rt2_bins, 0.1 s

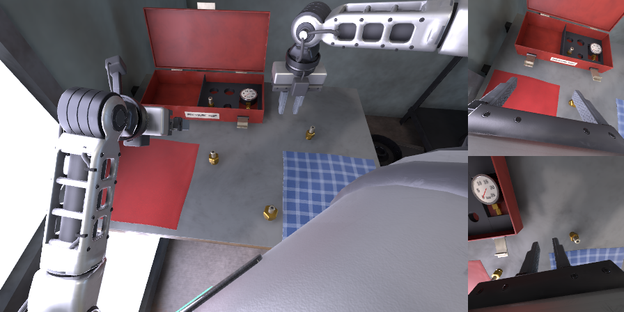R 394 -400 88, 1 0 -100, -54 -84 -1, 26. L 479 -88 136, 51 -40 -77, -61 -79 0, 110. Base. Head -33 55. Camera 101 -39 502, 48 -31 -82, -54 -84 0

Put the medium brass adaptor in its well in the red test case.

0 115 118 126 128 130 125 194 128 128 128 128 128 128 0 128 128 128 128 128
